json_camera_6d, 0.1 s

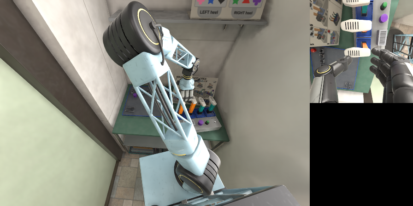R 224 -57 869, 5 64 76, 6 76 -64, 54, tips 0 -39 176, 30 37 178, 0 38 178, -30 38 178. Base. Camera 951, 0 -64 -77
{"arm": {"position": [0.224, -0.057, 0.869], "rotation": [0.997, -0.080, 0.001, 0.062, 0.762, -0.644], "gripper": 0.054, "thumb": [0.000, -0.039, 0.176], "index": [0.030, 0.037, 0.178], "middle": [0.000, 0.038, 0.178], "ring": [-0.030, 0.038, 0.178]}, "base": [0.000, 0.000, 0.000]}

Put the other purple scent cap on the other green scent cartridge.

{"arm": {"position": [0.168, -0.078, 0.902], "rotation": [0.975, -0.196, 0.108, 0.220, 0.745, -0.630], "gripper": 0.054, "thumb": [0.000, -0.039, 0.176], "index": [0.030, 0.036, 0.178], "middle": [0.000, 0.038, 0.178], "ring": [-0.030, 0.038, 0.178]}, "base": [0.000, 0.000, 0.000]}
